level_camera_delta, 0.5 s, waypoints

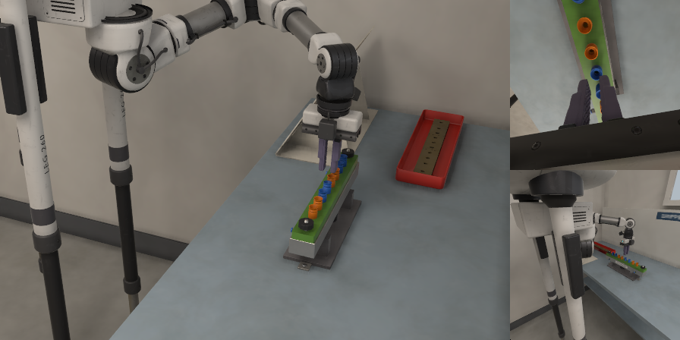R 169 630 1201, 0 100 1, 93 0 -36, 14. Base. Camera 797, 1 47 88, 100 -3 0

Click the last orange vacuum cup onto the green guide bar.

R501520497500500499487 B500500500
